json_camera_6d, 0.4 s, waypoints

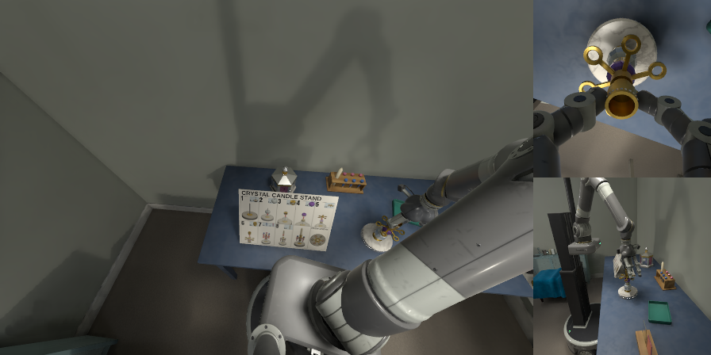R 546 189 738, 0 60 80, 96 -23 17, 25, tips 0 -26 175, 30 105 172, 0 22 177, -30 99 175. Base. Camera 904, 0 -60 -80
{"arm": {"position": [0.546, 0.189, 0.738], "rotation": [-0.287, -0.769, 0.571, 0.958, -0.232, 0.168], "gripper": 0.025, "thumb": [0.000, -0.026, 0.175], "index": [0.030, 0.105, 0.172], "middle": [0.000, 0.022, 0.177], "ring": [-0.030, 0.099, 0.175]}, "base": [0.000, 0.000, 0.000]}

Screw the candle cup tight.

{"arm": {"position": [0.544, 0.189, 0.739], "rotation": [0.553, -0.668, 0.497, 0.833, 0.447, -0.327], "gripper": 0.010, "thumb": [0.000, 0.000, 0.164], "index": [0.030, 0.099, 0.175], "middle": [0.000, -0.017, 0.157], "ring": [-0.030, 0.099, 0.175]}, "base": [0.000, 0.000, -0.001]}
